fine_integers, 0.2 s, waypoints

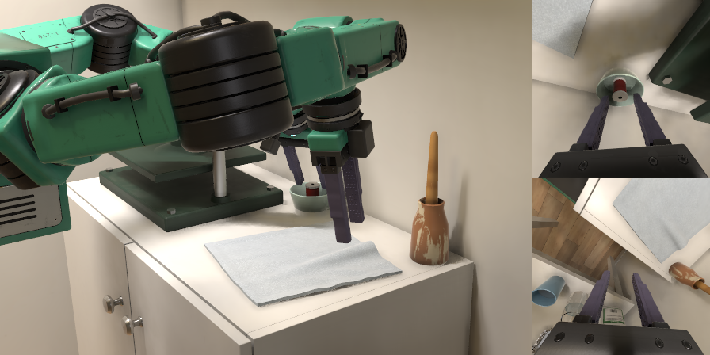R 445 -235 940, 19 2 -98, 83 52 17, 40. L 660 151 855, 39 20 -90, -46 89 0, 43. Camera -78 -894 1272, 50 81 -31, 85 -53 -3
44504,-23479,94044,14516,26055,1700,3975,65996,15083,85488,-6355,26193,1468,4336

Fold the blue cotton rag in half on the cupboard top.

43540,-21823,92862,16245,25698,2084,3675,63507,14403,88321,-7516,26191,1359,3936
